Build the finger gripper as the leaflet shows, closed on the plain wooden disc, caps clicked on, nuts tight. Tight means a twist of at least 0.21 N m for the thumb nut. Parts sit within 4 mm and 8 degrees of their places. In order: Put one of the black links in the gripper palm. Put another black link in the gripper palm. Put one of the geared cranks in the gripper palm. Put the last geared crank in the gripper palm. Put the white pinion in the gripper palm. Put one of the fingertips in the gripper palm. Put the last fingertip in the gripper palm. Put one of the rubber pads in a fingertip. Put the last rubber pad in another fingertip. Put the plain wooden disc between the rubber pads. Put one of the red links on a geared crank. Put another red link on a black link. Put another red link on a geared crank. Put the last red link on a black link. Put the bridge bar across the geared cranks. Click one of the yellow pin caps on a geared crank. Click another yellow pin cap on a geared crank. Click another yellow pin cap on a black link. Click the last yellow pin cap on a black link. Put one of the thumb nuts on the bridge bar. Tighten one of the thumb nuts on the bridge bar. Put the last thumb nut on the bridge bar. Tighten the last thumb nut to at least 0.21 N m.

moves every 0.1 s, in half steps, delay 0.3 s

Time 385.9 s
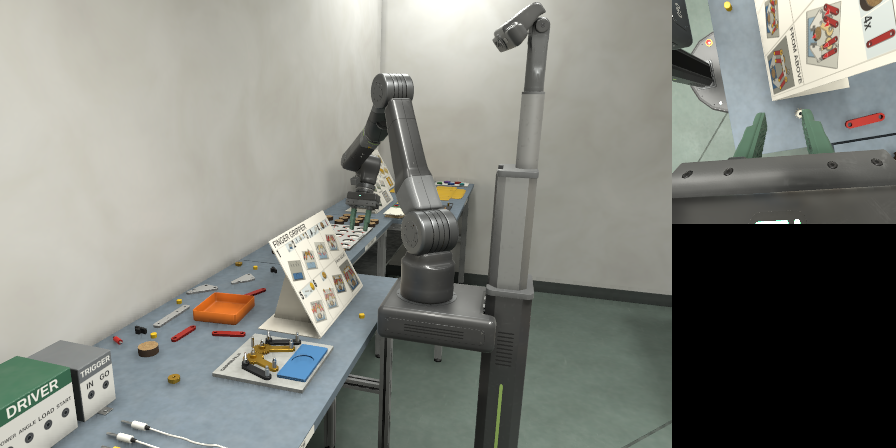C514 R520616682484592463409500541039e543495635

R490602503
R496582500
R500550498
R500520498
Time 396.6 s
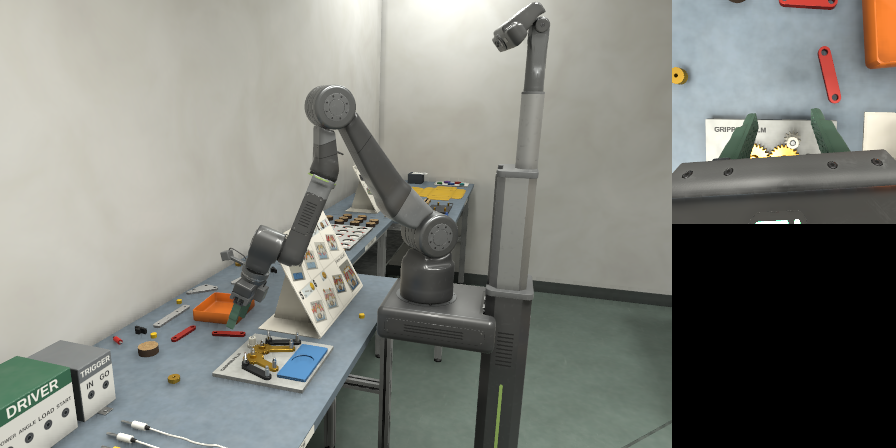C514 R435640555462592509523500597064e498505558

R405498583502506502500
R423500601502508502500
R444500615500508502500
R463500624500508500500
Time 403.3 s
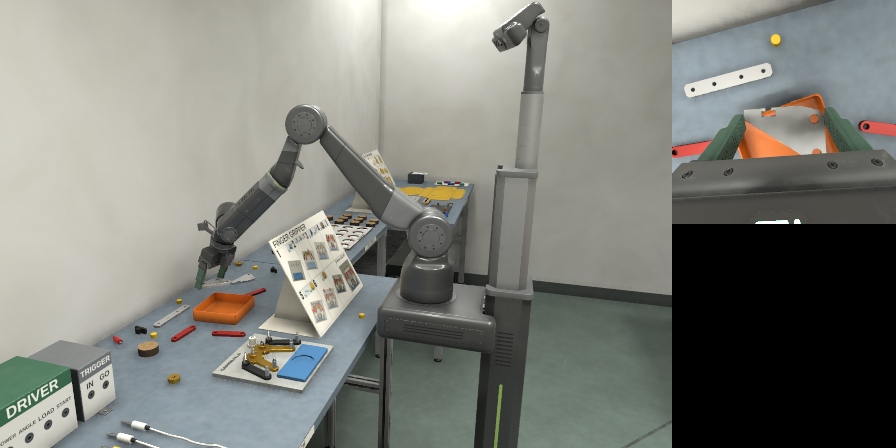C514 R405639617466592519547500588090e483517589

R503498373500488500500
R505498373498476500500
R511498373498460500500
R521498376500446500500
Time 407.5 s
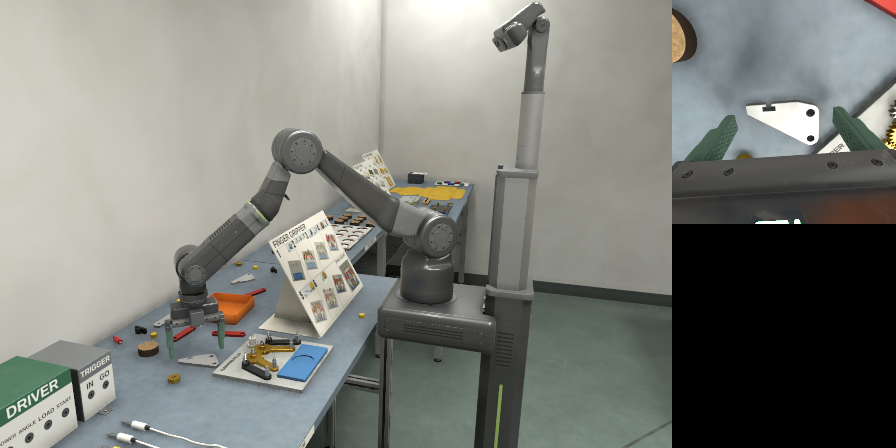C514 R415656541500600500591500541110e479531549

hold
R502498500500500500460
R502498500500500500460
R502498502500500500460
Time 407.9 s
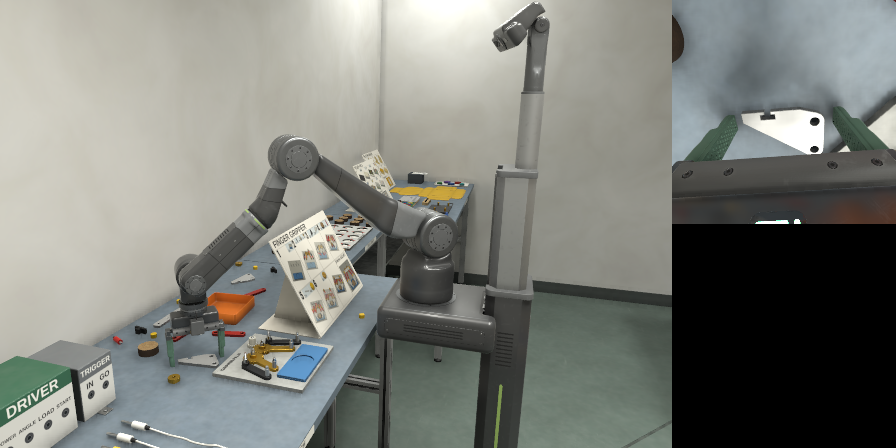C514 R415661541500600500591500541110e477533548

hold
R502498502500500500460
R502498500500500500490
R502498500500500502490
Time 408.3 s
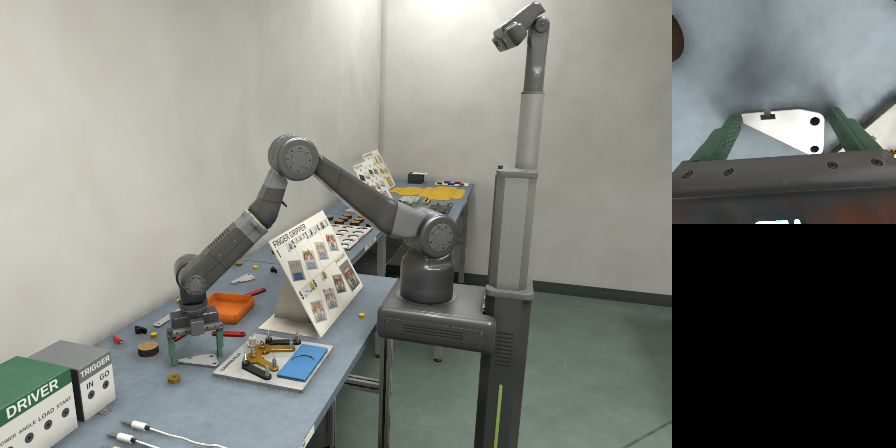C514 R415661541500600500591500541092e477534548

R502498502500500502490
hold
hold
R502498500500500500500
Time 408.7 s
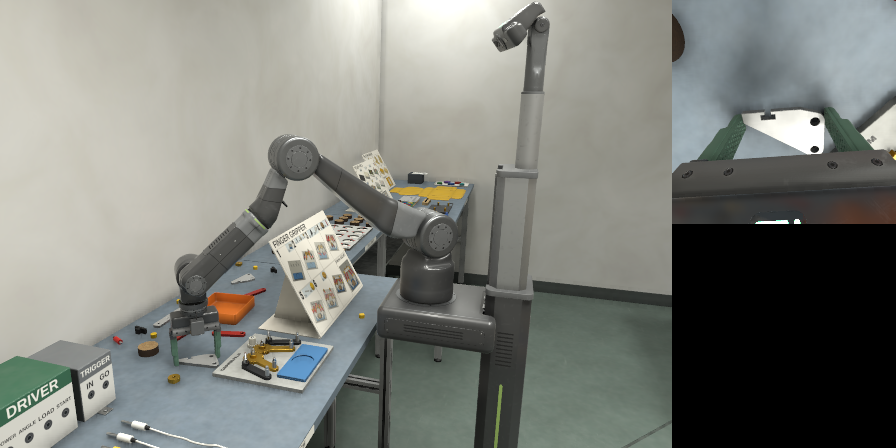C514 R415661541500600500591500541090e477533548

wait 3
R504464502500498500500
R512432503500488500500
R541422504500460500500
R569434506500434500500
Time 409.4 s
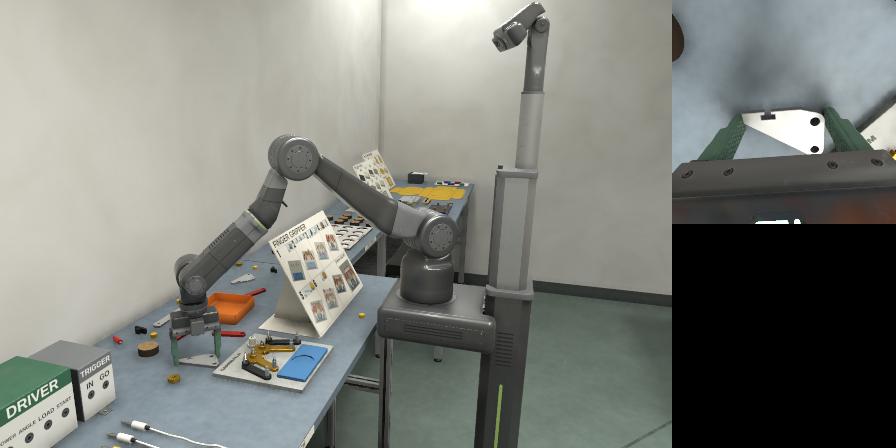C514 R415661541500600500591500541090e477533548

R579456507500422500500
R583480509500418500500
R583494507500416498500
R583496507500416498500
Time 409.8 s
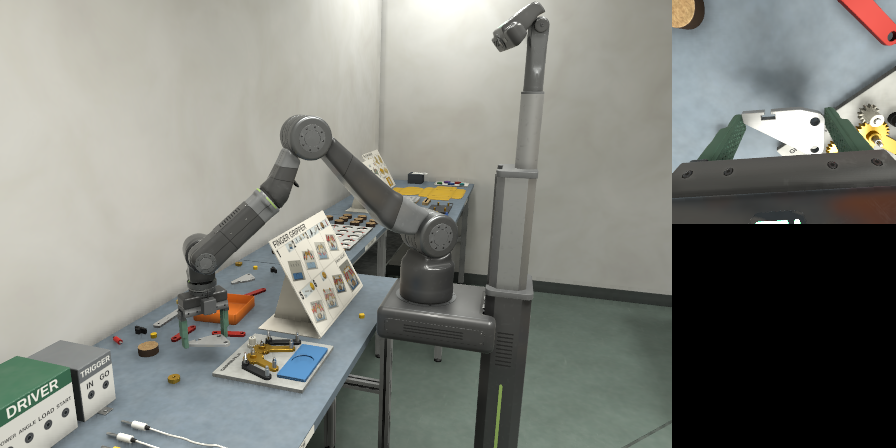C514 R423646542499600500576501565090e486520550

R583498507502416500500
R583498509500416500500
R583498509500416500500
R583498507500416500500
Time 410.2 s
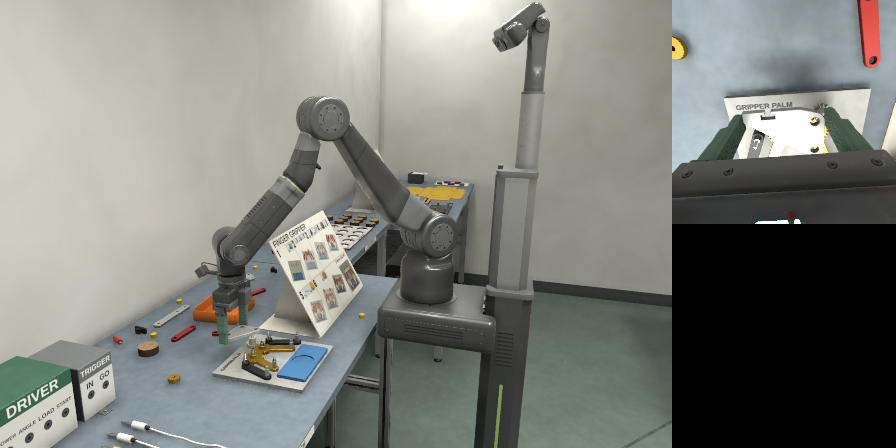C514 R441644543500600499522501598090e495511551

R585498507502416500500
R583500507500416500500
R581504507500416500500
R577508507500422500500
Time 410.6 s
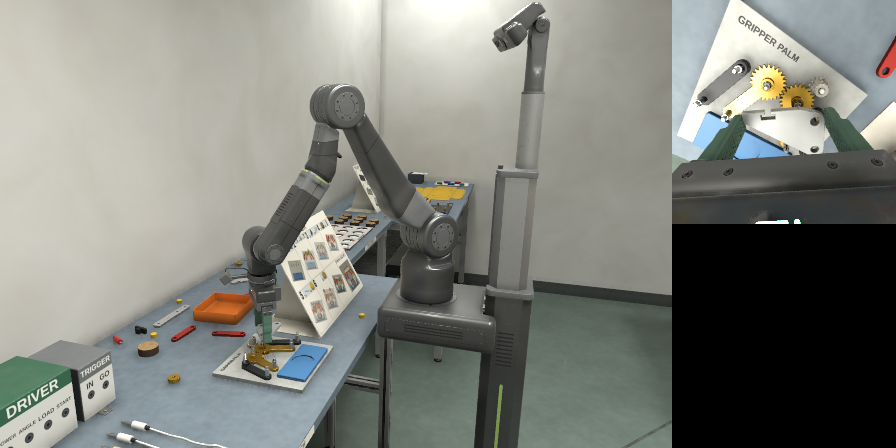C514 R456644545499600500466500594090e504504550

R561516507500440498500
R541522504500460498500
R520516504500480500500
hold
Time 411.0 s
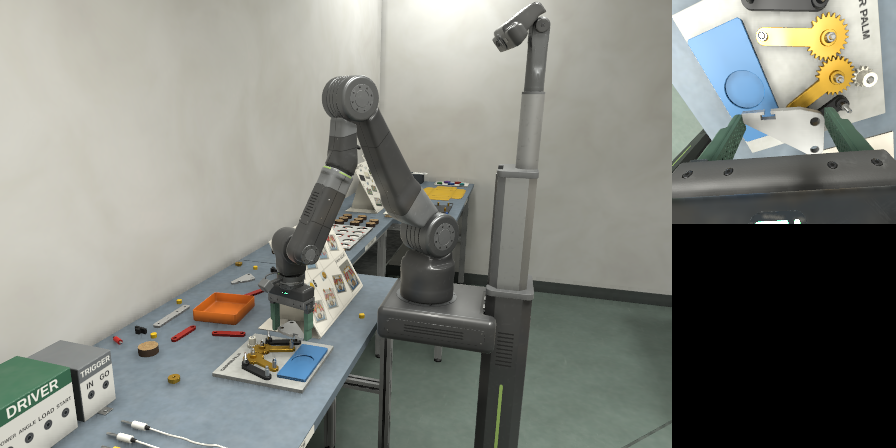C514 R476645546499600500413500549090e510500548

hold
R500498502500500500500
hold
hold
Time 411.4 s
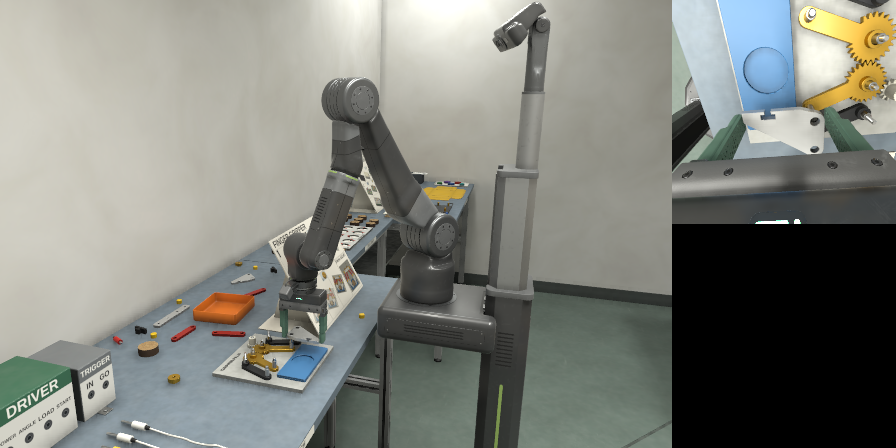C514 R481648546500600500405500532090e510501546

R500502500
R500506500500498500500
R500516500
R502524500
R502528502
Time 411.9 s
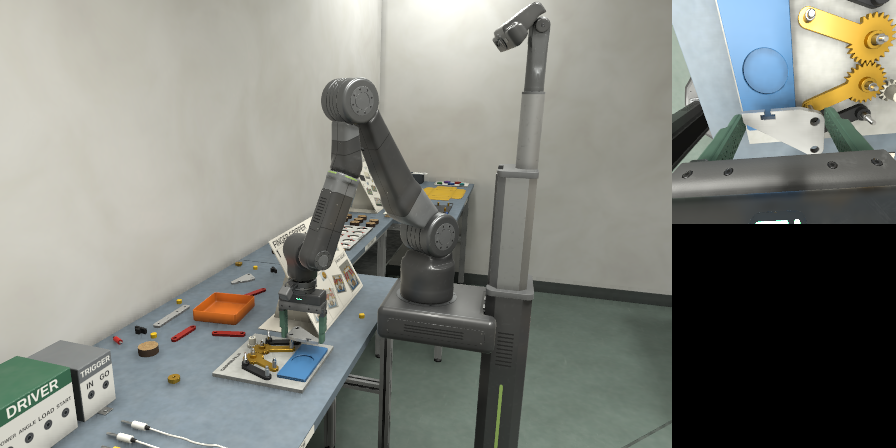C514 R481649546500600500405500532090e510502546

R500526502500500500510
R500516502500500500507
hold
hold
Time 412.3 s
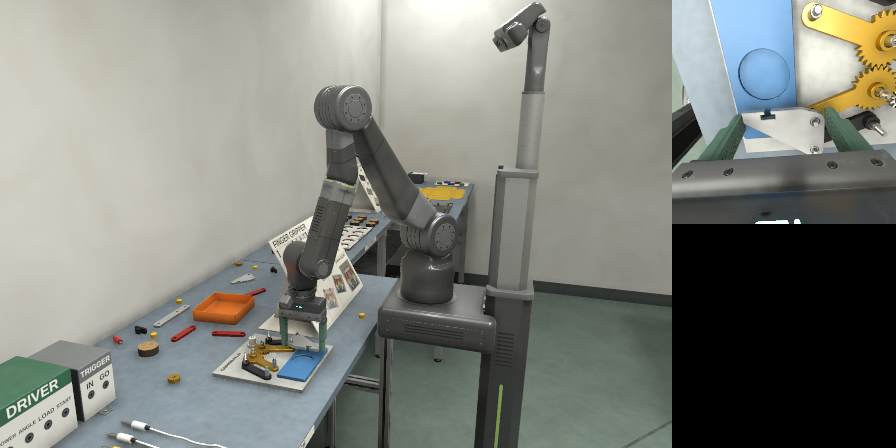C514 R481654546500600500405500531090e506506543

hold
hold
hold
hold
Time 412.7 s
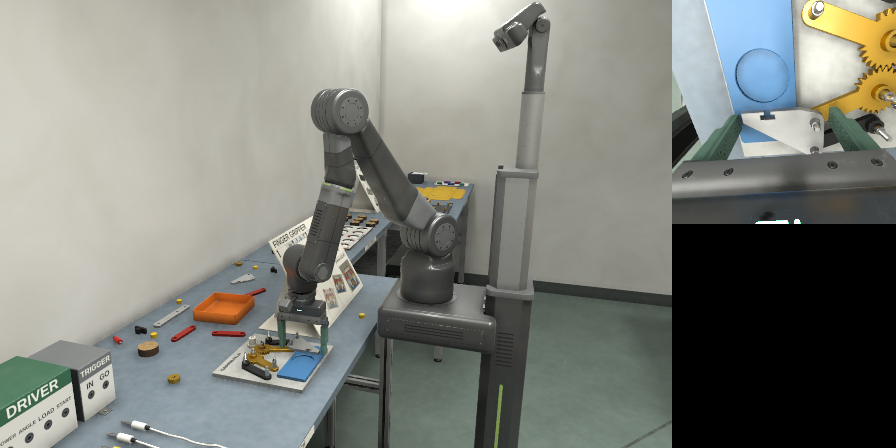C514 R481656546500600500405500531097e504507542

hold
hold
R502500502
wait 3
R500464502
R496428502500502500513
R474412502500514500500
R444416499500528500500
R408444500500542500500
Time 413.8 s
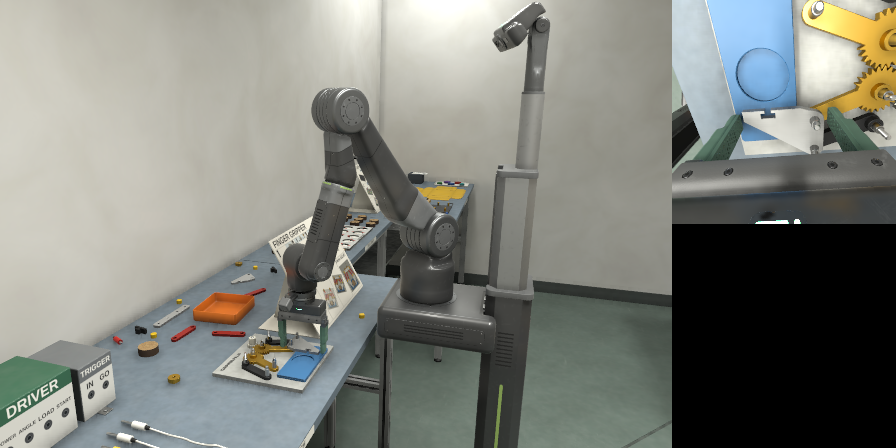C514 R481653546500600500405500531097e506505544

R384476502500552500500
R372496509500558500500
R371500515500560500500
R374500523500560500500
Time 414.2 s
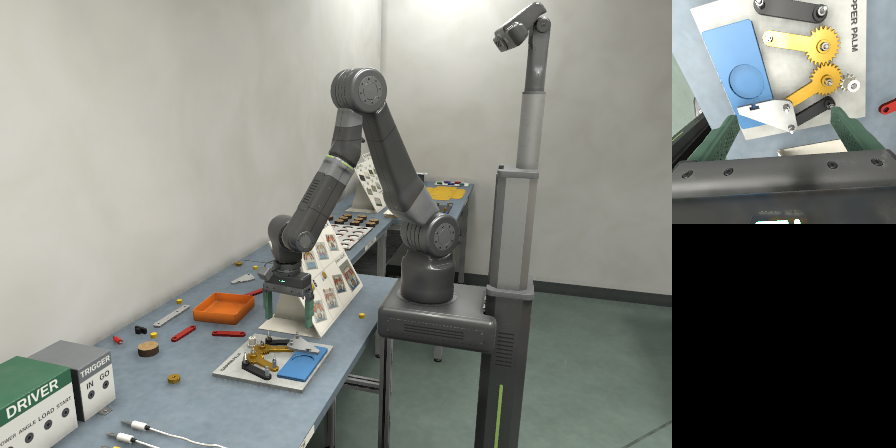C514 R469636546500600500413500549110e513497553

R379500535500558500500
R386500552500558502500
R398500569500560502500
R420500591500560502500
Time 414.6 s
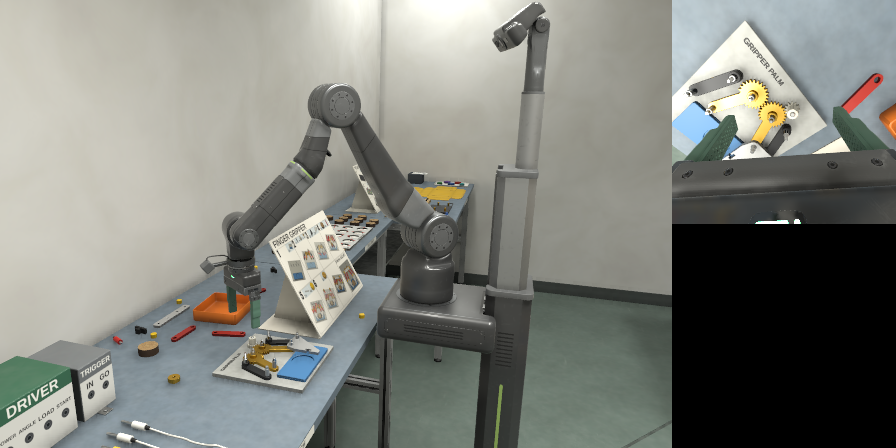C514 R440636549501600500443501582110e499506556

R443500609500558502500
R469500621500558502500
R491502625500558500500
R509502628500558500500
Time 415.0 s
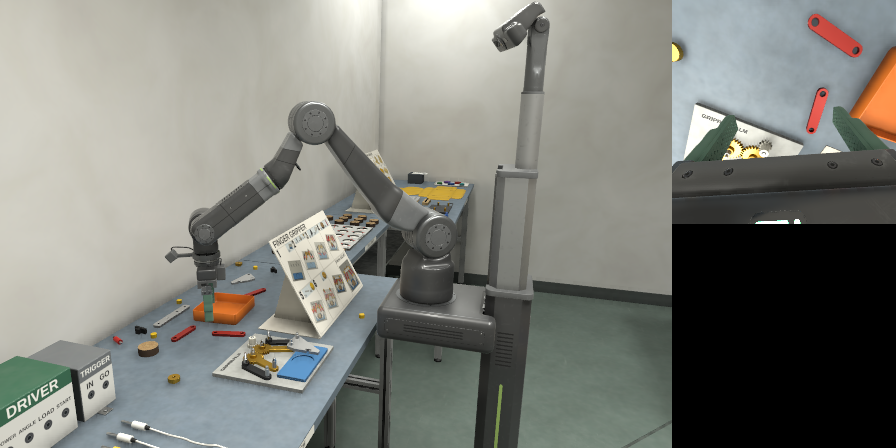C514 R418636564501600500486500599110e486515564

R523502626502558502500
R531502626502558502500
R537504625500558500500
R539506625500560500500
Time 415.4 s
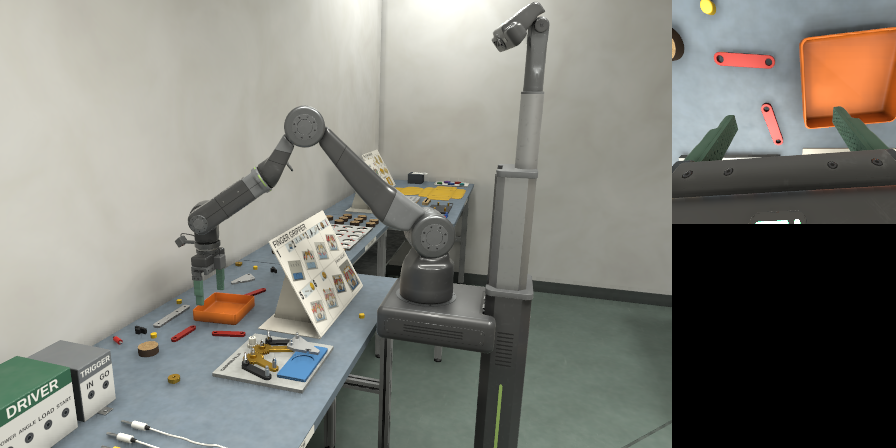C514 R414637588500600499525501597110e483517579

R541506623502558500500
R539506623502552500500
R535508623500544500500
R529510624500526500500
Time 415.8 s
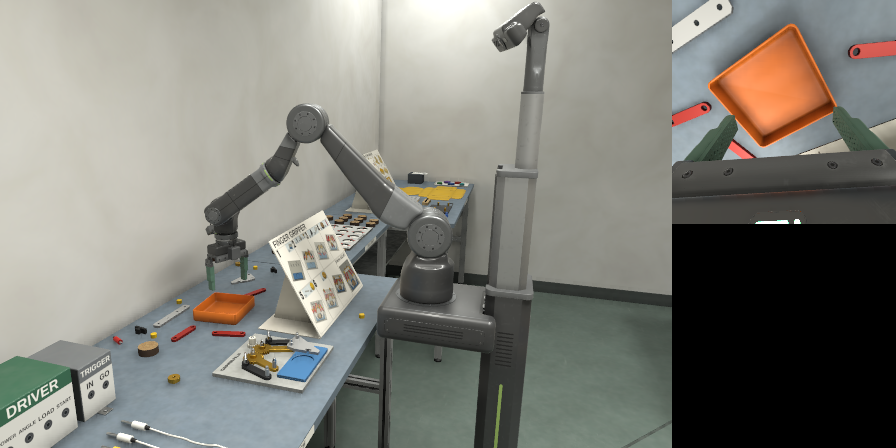C514 R421638619500600499569501572110e484516594

R523512624
R509516626
R491518623
R468526613
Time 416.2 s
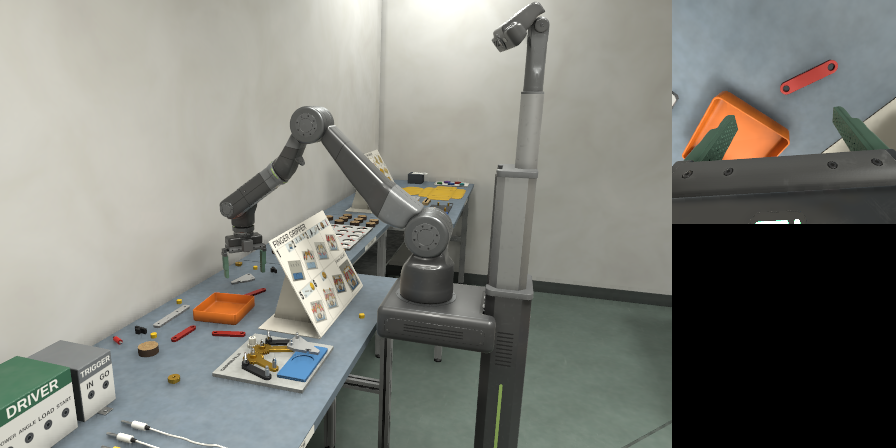C514 R429640647500600499588501547110e486519610

R450532599
R454538566
R467536535
R483520512
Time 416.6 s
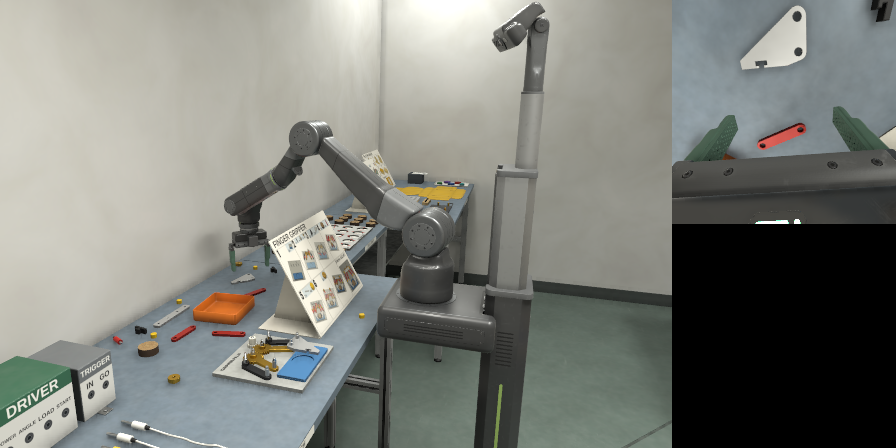C514 R428644671500600499588501547110e483531625

hold
hold
hold
hold
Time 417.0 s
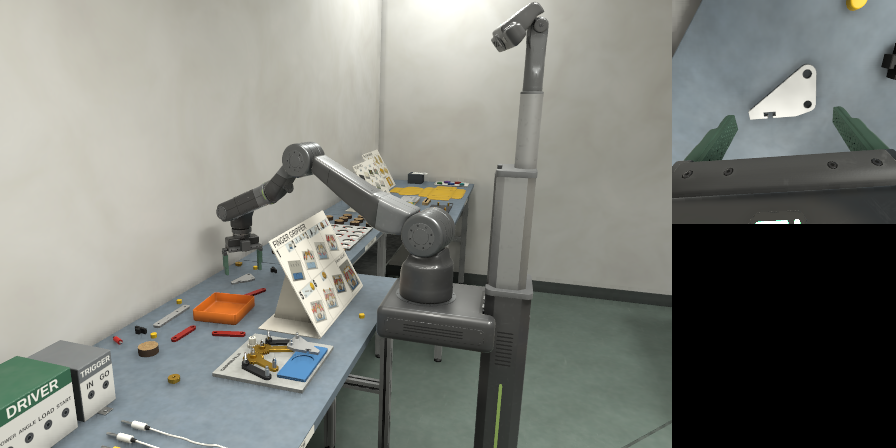C514 R419652684500600499588500547110e478545632

R500498496
R499498494
R500498496
hold
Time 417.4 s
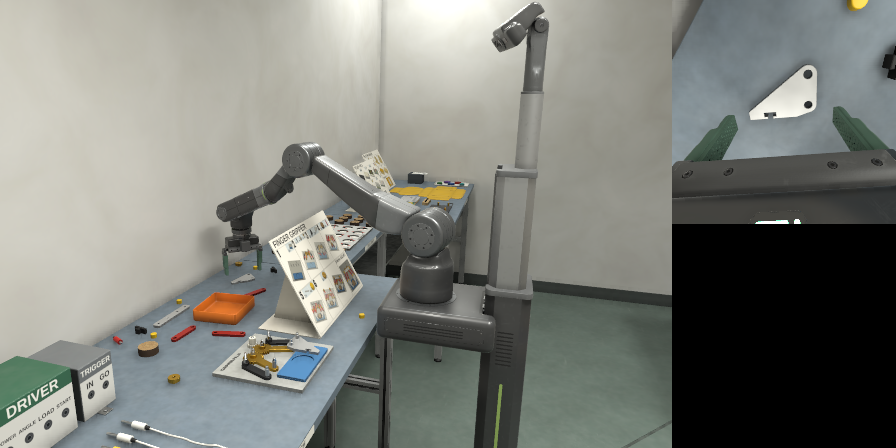C514 R419652684500600500588500547110e478545631

hold
R502518498500502500500
R502538498
R500540498
R500530500
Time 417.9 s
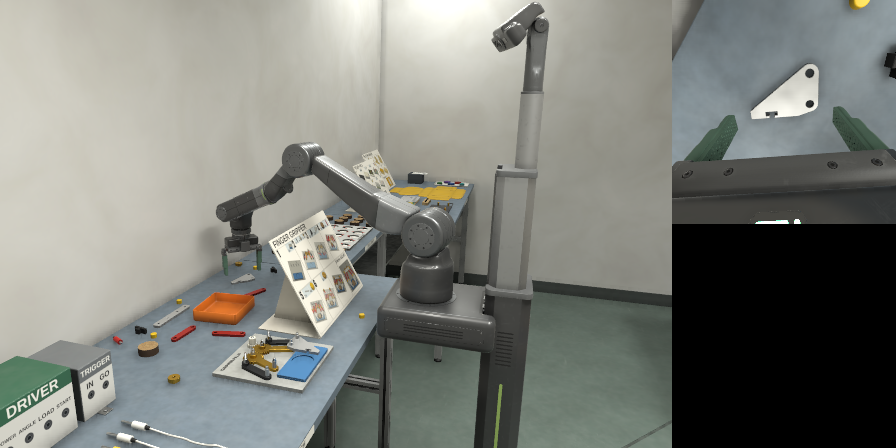C514 R419652683500600500588500547110e478545631

R502514498
hold
R502498498
R502498500500500500460
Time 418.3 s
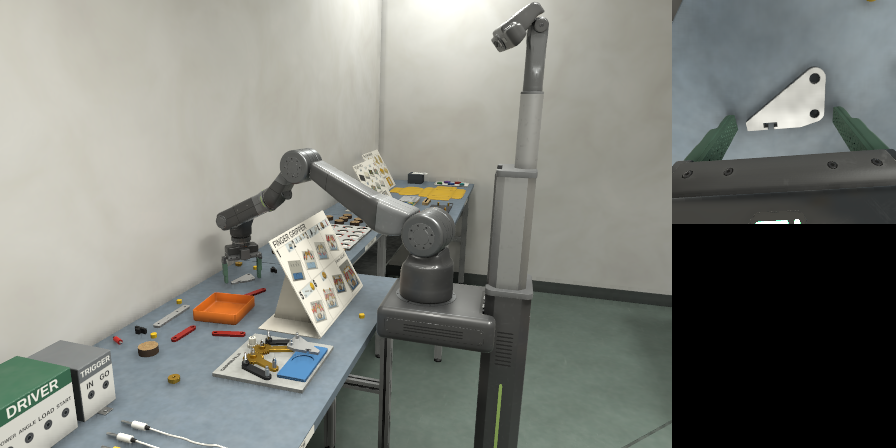C514 R418659683500600500589500546110e476550632

R502498500500500500460
R502498498500500500460
hold
R500498498500500500460
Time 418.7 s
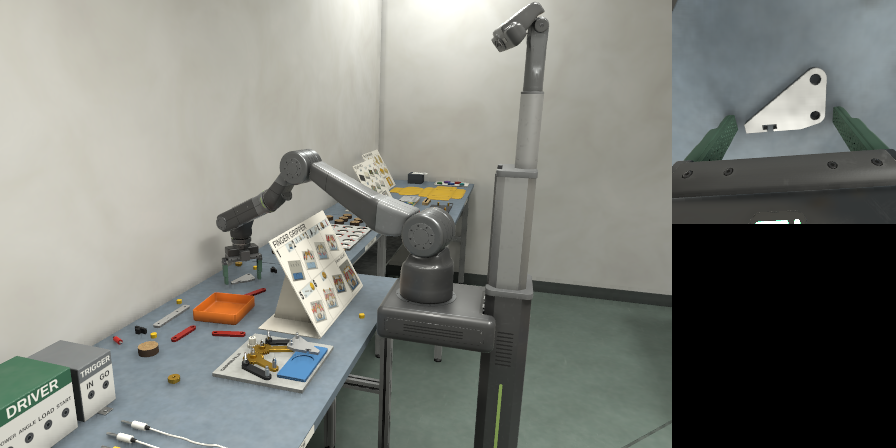C514 R418661683500600500589500546110e476550632

R502498500500500500490
R502498498500500500490
R502498498500500500490
hold
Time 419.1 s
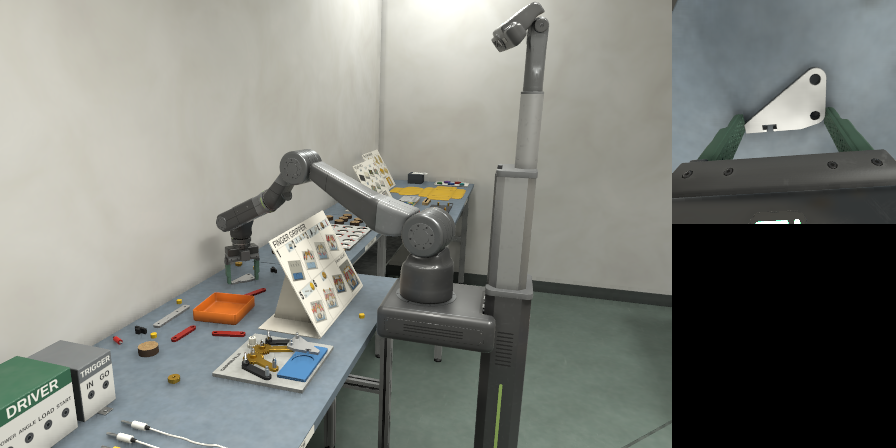C514 R419661683500600499589500546090e476550632

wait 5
R502498500
hold
hold
hold
R500466496
R493432489502496500500
R473418462502484500500
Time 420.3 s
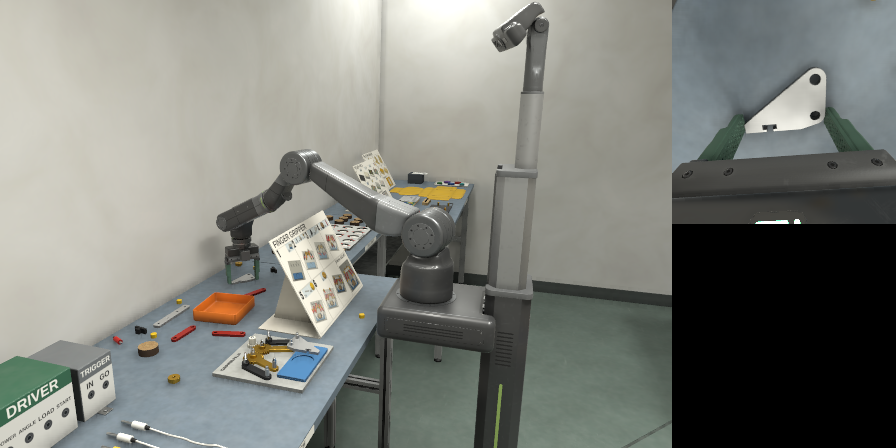C514 R419661683500600499589500546090e476550632

R448430432500474500500
R432456412500466500500
R429482402500462500500
R431494396500460500500
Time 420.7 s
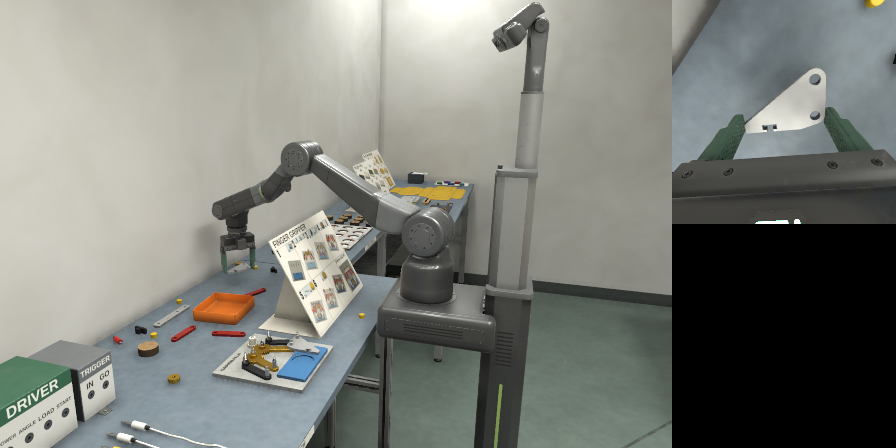C514 R416649680500600500586500551090e477543629

R434496391500460500500
R440498387500460500500
R448500386498460502500
R456498383498460502500
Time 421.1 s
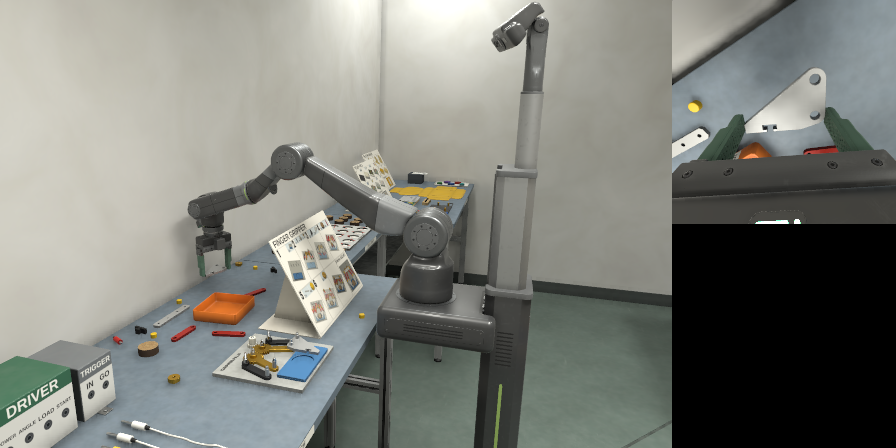C514 R398644656500600500566500575090e472544616

R465498379500460500500
R479498375500460500500
R493498374500460500500
R507496377500460502500
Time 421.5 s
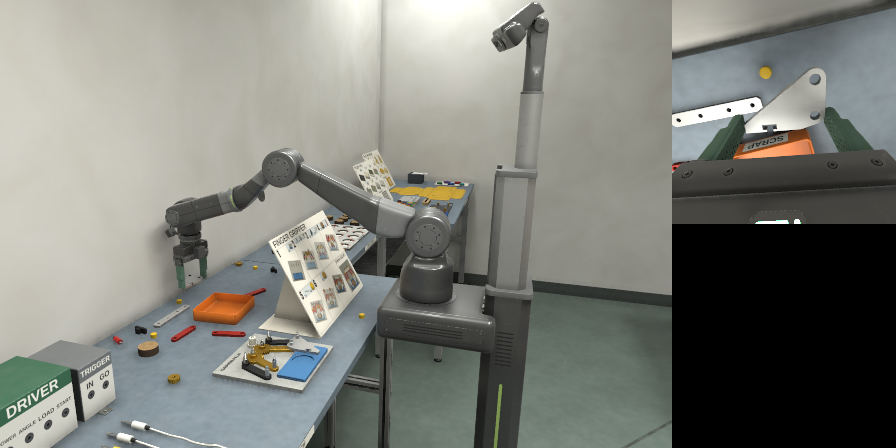C514 R388644634500600500543500590090e466547602

R521496378498460500500
R540496382498462500500
R552498385500462500500
R565496392500460500500
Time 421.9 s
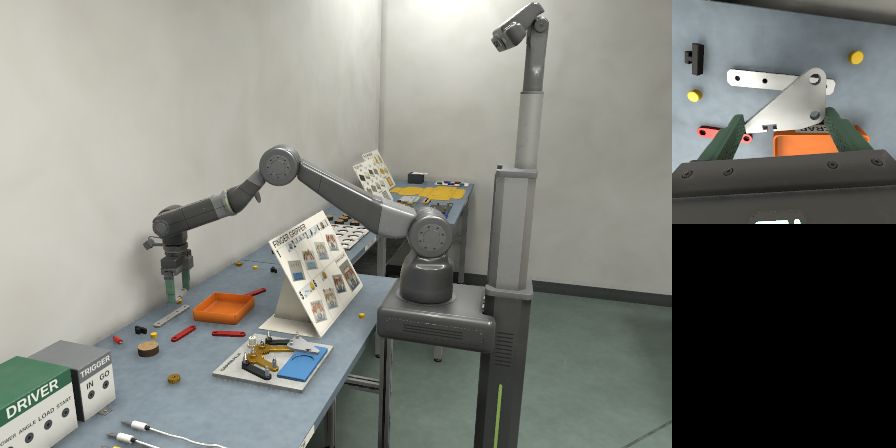C514 R385644606500600501513500599090e466543586

R575498399500460500500
R584496406500460500500
R591496412500460500500
R595498417498460500500
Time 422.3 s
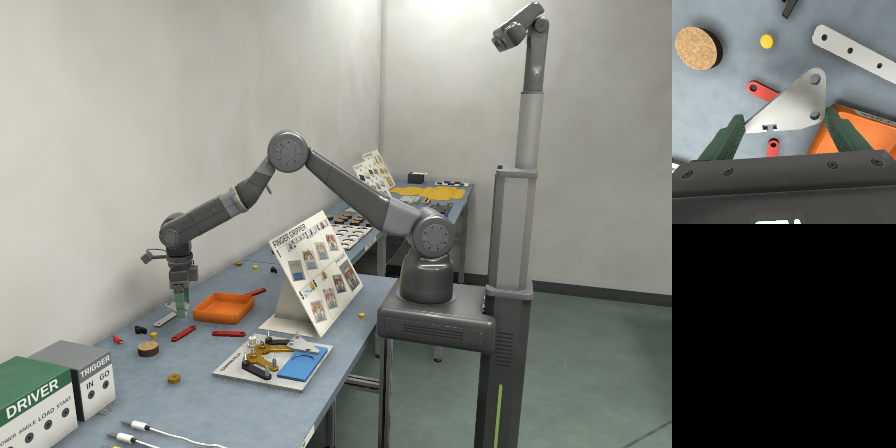C514 R396644581500600500483500599090e472532572

R599498421498460498500
R604498425500460498500
R606498428500460500500
R606496432500460500500
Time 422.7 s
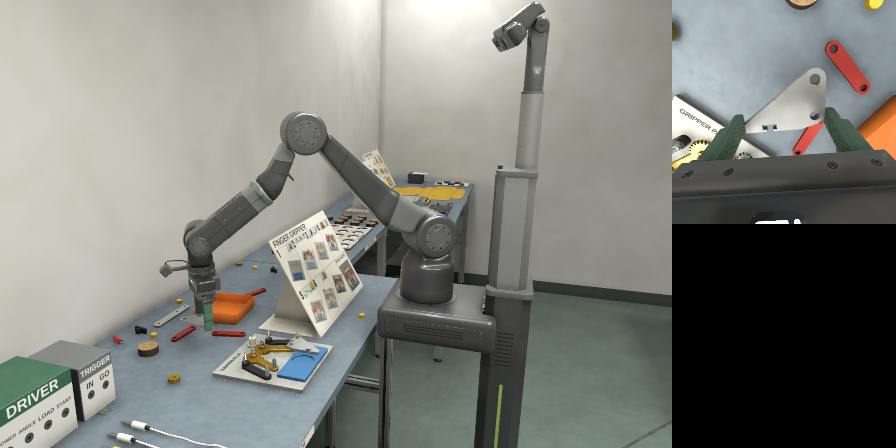C514 R418644558499600500450500587090e482520561

R609496434500462498500
R609498434500462498500
R609500436498460500500
R609502440498460500500
